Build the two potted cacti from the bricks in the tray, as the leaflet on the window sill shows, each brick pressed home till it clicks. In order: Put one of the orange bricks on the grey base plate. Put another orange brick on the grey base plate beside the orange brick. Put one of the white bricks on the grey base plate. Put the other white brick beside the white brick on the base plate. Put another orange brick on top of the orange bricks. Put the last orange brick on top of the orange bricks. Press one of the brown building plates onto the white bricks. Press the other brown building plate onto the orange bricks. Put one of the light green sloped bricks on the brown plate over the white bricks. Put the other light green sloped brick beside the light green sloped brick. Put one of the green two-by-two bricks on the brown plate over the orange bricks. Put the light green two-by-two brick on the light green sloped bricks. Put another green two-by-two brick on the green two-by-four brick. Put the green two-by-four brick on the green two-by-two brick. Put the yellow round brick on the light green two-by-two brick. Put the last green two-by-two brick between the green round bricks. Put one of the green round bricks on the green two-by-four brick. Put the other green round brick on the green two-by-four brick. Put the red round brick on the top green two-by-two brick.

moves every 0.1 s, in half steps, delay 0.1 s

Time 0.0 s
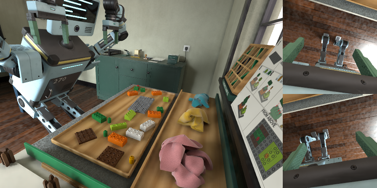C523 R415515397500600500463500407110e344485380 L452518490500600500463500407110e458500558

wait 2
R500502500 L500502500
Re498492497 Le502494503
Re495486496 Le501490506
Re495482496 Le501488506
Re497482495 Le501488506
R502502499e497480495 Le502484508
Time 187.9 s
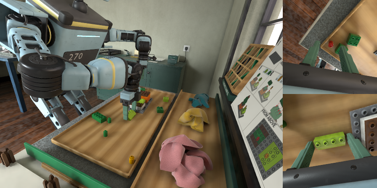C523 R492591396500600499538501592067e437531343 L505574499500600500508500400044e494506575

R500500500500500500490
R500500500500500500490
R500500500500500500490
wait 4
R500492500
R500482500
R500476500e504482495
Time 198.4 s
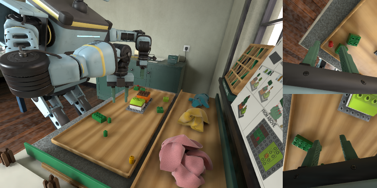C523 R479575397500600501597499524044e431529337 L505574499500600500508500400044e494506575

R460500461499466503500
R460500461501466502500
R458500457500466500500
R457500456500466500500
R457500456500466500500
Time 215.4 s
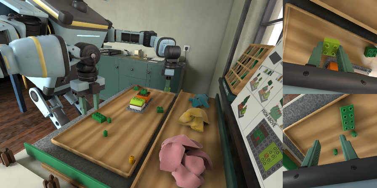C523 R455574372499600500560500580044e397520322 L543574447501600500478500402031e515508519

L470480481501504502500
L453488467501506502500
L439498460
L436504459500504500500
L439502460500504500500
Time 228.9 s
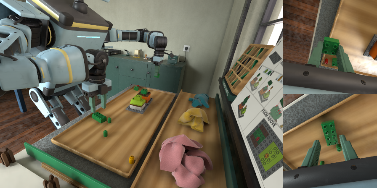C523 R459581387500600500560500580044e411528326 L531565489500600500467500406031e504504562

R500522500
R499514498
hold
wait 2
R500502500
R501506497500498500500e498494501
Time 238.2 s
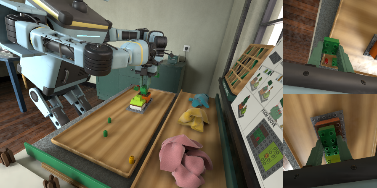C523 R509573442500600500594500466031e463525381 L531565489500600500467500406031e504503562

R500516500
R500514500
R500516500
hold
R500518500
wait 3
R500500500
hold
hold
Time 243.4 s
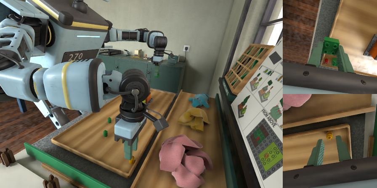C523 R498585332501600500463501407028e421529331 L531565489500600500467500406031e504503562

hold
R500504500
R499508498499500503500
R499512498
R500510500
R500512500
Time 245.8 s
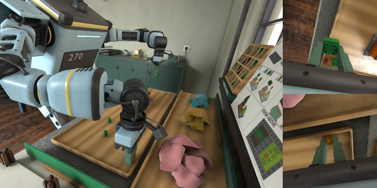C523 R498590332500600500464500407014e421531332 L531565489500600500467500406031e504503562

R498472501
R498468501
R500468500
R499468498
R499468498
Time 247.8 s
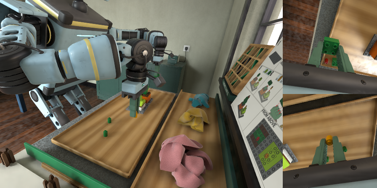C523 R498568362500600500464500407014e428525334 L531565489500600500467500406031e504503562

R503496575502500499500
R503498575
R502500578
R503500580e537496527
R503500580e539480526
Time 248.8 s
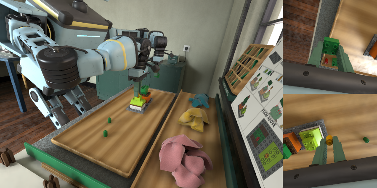C523 R500568405500600500463500407014e447527351 L531565489500600500467500406031e504503562

R502506573
R500510551
R499514526
R499514510
R498512504
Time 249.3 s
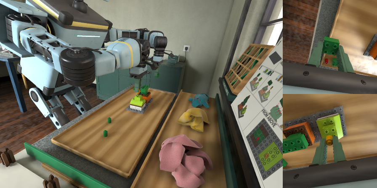C523 R500570421500600500463500407014e453528361 L531565489500600500467500406031e504503562

hold
hold
hold
R501502502
hold
R499502503
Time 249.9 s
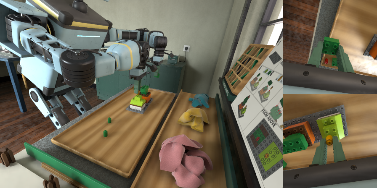C523 R500571422500600500463500407014e453529361 L531565489500600500467500406031e504503562

R499502503
R501504502
hold
R500502500
hold
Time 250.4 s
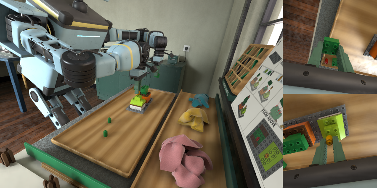C523 R500572422500600500464500407014e453529362 L531565489500600500467500406031e504503562

hold
hold
R499500498
hold
R497502499
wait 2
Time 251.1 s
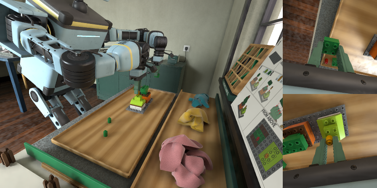C523 R499572422500600500463500407014e453530361 L531565489500600500467500406031e504503562

hold
hold
R500504500
R500508500
R500510500
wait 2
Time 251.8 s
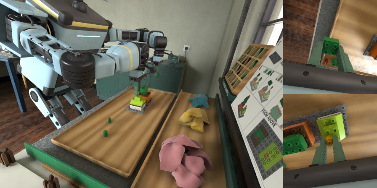C523 R499573422500600500463500407014e453530361 L531565489500600500467500406031e504503562

R500506500
R500508500
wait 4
R500500500
hold
R500498500
R500498500500500500514
hold
hold
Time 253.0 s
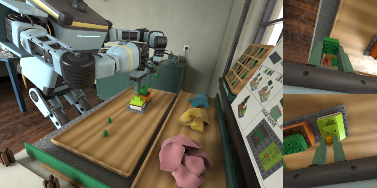C523 R499573422500600500463500407021e453530361 L531565489500600500467500406031e504503562

R500500500
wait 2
R498492501
R497482499
R498472497e505472492
R497470488500498500500e501460483
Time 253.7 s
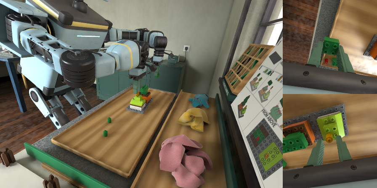C523 R499571422500600500464500407028e453529361 L531565489500600500467500406031e504503562

R489480469500488500500
R480496451500476500500
R475508445500470500500
R474510448500468500500
R477512449500466500500e464494459
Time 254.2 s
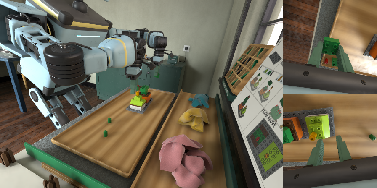C523 R494568411500600500481500402028e448524352 L531565489500600500467500406031e504503562

R479512449500466500500
R480508451498466501500
R479508452498466501500
R478508450500466500500
R477510449500466500500
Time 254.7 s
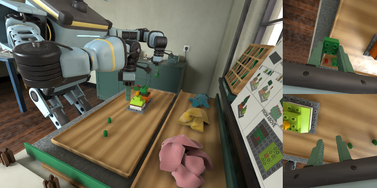C523 R489571398500600500514500401028e438523341 L531565489500600500467500406031e504503562

R478510448500466500500
R478512448500466500500
R478512450500466500500
R478510450500466500500
R478510450500466500500
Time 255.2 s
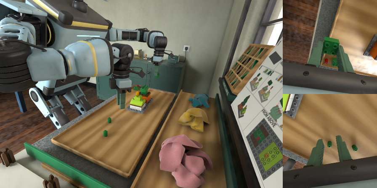C523 R482574383501600500546500411028e426523332 L531565489500600500467500406031e504503562

R478510450498464501500
R478510450498464501500
R478508450500466500500
R478510450500466500500
R479512452500466500500
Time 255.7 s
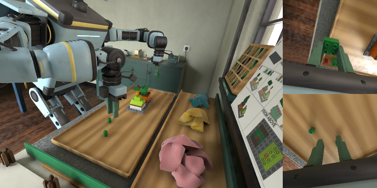C523 R477576371500600500570500429028e414522326 L531565489500600500467500406031e504503562

R481514456500466500500
R483516464500466500500
R487520475500466500500
R494522485500468500500
R499522494498478501500
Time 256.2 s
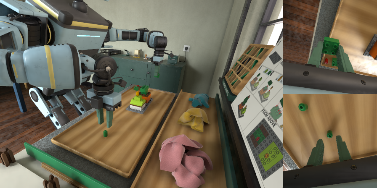C523 R472581360500600501591500458028e404521323 L531565489500600500467500406031e504503562

R499522498498488501500
R498518501500494500500
R498512501
hold
R500502500
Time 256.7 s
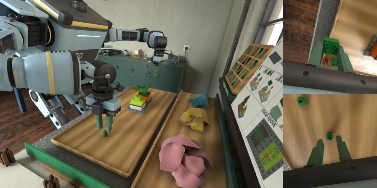C523 R471586359500600500594500466028e404523323 L531565489500600500467500406031e504503562

hold
hold
L492500482
L483498464
R500500500 L477498446
L476498435
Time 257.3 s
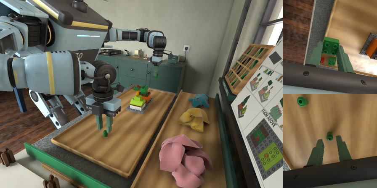C523 R472586359500600500594500466028e404523323 L528564484500600500467500406031e505503559

L470496430
L465494430e522492443
L464496431
L465496433
L465496433
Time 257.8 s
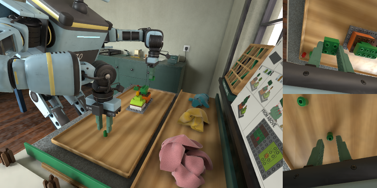C523 R471586360500600500594500466028e404524323 L520564465501600500467500406031e512502543

L466498434
L470498434e508494435
L473502435
L476508447498502501500
L481512460
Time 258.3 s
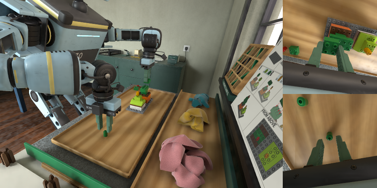C523 R472586359500600500594500466028e404523324 L511564447500600500466500406031e515501525

L490510476
L495512487
hold
hold
hold
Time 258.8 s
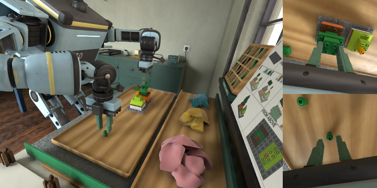C523 R472586360500600500594500466028e404523324 L509566442500600500466500406031e515504519

L500502500
L499504498
L499504498
L500504500502498499500
hold
L499502498500500500500
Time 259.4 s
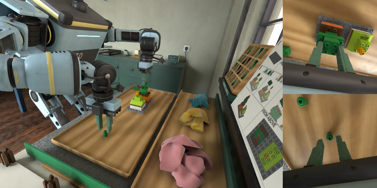C523 R472586360500600500594500466028e404523323 L509567442500600500466500406031e515504518

hold
hold
L500502500
hold
hold
L500500500
hold
L500498500
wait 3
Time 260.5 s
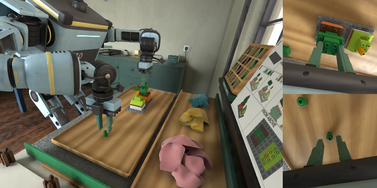C523 R472586360500600500594500466028e404523323 L509567442500600500466500406031e515504518

L500502500
L500508500
L500514500
L500516500
L501518502
hold
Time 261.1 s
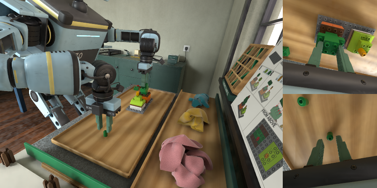C523 R471586360500600500594500466028e404523324 L509568442500600500466500406031e515505518

L501516502
hold
L500518500
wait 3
L500502500
hold
hold
L498502501500500500515
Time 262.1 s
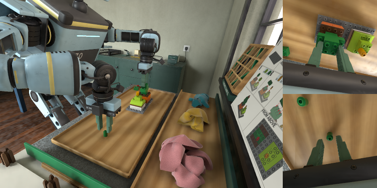C523 R471586360500600500594500466028e404523323 L509568442500600500466500406031e515505518

L498502501500500500509
L500502500
hold
hold
hold
L500490500
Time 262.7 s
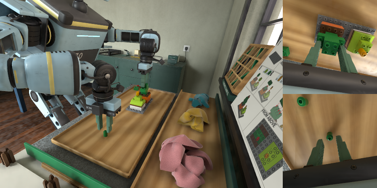C523 R472586360500600500594500466028e404523323 L509568442500600500466500406040e515505518

L499482503
L498474508
L496472516500502500500
L492488533500508500500
L489508548500516500500
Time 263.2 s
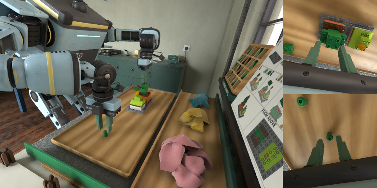C523 R472586359500600500594500466028e404523323 L508563444501600500465500406040e515503520

L490516550501524502500
L490514543501532502500
L490514538502534499500e495500535
L490512538502534499500
L490514538500536500500
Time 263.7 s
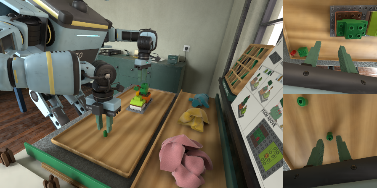C523 R472585359500600500594500466028e404523324 L505566457501600500442501419040e514504532

L489518541500536500500
L492516542500534500500
L491514540501534502500
L490514538501534502500
L490514538500534500500
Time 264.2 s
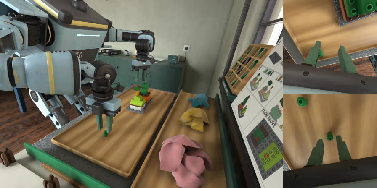C523 R472586360500600500594500466028e404523324 L502571468500600500418500443040e511506543

L488514539500534500500
L488514539500534500500e488498535
L490516538500534500500
L490514538500534500500
L492512537500534500500
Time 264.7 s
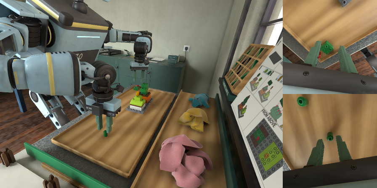C523 R472586360500600500594500466028e404524323 L499575479500600500404500473040e508507553

L491516536502534499500
L492518530502534499500
L494520525501534502500
L498520515501534502500
L498522508500532500500
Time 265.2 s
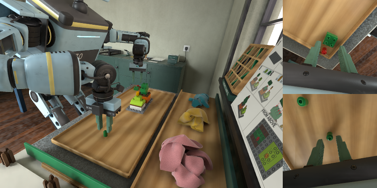C523 R472586360500600500594500466028e404524323 L497579487500600500400500506040e504509562

L499522503500524500500e500502500
L498520501500516500500
L500518500
L498516501500502500500
hold
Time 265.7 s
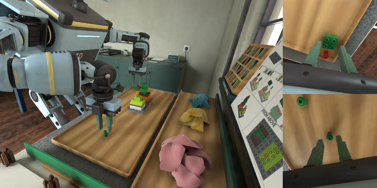C523 R472586360500600500594500466028e404523323 L497585488500600500403500522040e503511562

hold
hold
L502502499
L502506496500498500500
L501510495
L501510495500498500500
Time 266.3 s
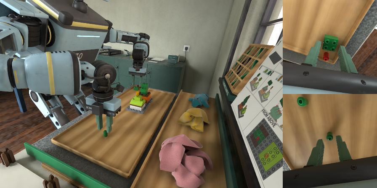C523 R472586360500600500594500466028e404523323 L497586487500600500402500522040e504511562

L501510497
L499510498
L500512500
L500512500
L500510500
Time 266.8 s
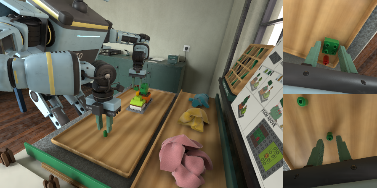C523 R472586360500600500594500466028e404523323 L497589487500600500402500521040e504513560

hold
hold
L500500500500500500460
hold
hold
